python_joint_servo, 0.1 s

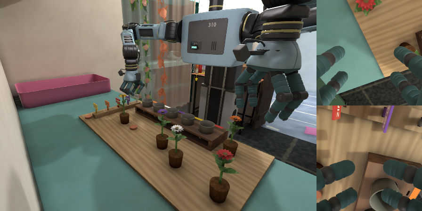R joints 101 69 -121 128 -100 70 46, 361 -245 105, 0 2 -100, -97 -23 0, 27, tips 19 -22 109, 19 22 109, -19 21 109, -19 -22 109. L joints 120 74 -117 107 -82 89 -85, 442 358 239, 1 0 -100, -44 -90 0, 58, tips 19 37 131, 19 -37 131, -19 -37 131, -19 36 131. Torso joints 713. Base. Camera 823 445 368, -64 -68 -36, -73 68 0
right.servo_j([1.759, 1.204, -2.113, 2.239, -1.741, 1.229, 0.812])
right.gripper.move(0.027)
right.move_thumb(0.019, -0.022, 0.109)
right.move_index(0.019, 0.022, 0.109)
right.move_middle(-0.019, 0.021, 0.109)
right.move_ring(-0.019, -0.022, 0.109)
left.servo_j([2.089, 1.292, -2.040, 1.871, -1.435, 1.552, -1.476])
left.gripper.move(0.058)
left.move_thumb(0.019, 0.037, 0.131)
left.move_index(0.019, -0.037, 0.131)
left.move_middle(-0.019, -0.037, 0.131)
left.move_ring(-0.019, 0.036, 0.131)
torso.move(0.713)
base.move(0.000, 0.000, 0.000)

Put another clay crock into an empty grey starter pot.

right.servo_j([1.761, 1.401, -2.114, 2.119, -1.728, 1.246, 0.658])
right.move_index(0.019, 0.021, 0.109)
right.move_ring(-0.019, -0.022, 0.108)
left.servo_j([2.089, 1.290, -2.040, 1.871, -1.435, 1.552, -1.475])
left.move_ring(-0.019, 0.037, 0.131)
